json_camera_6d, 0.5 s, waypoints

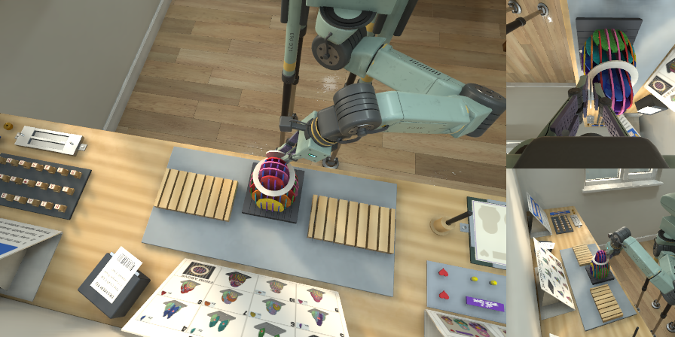R 83 -32 715, -37 27 89, -20 91 -36, 8. Camera 1650, -6 -38 -92
{"arm": {"position": [0.083, -0.032, 0.715], "rotation": [0.907, 0.314, 0.282, -0.203, 0.911, -0.359], "gripper": 0.008}}

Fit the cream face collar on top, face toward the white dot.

{"arm": {"position": [0.085, -0.034, 0.711], "rotation": [0.907, 0.313, 0.281, -0.203, 0.911, -0.359], "gripper": 0.009}}
